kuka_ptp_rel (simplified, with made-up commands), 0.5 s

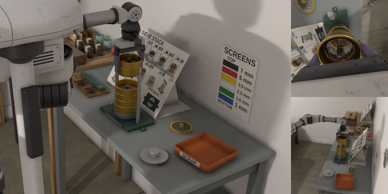R joints -72 94 88 78 86 93 86, 742 334 228, -1 0 -100, -100 3 1, 100. Torso joints 684. Base. Camera -233 -1020 959, 55 70 -46, 80 -60 5

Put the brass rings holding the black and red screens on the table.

PTP_REL {A1 1.24, A2 5.25, A3 -3.91, A4 -0.53, A5 -4.29, A6 4.97, A7 -1.64}
GRIP(89.0)
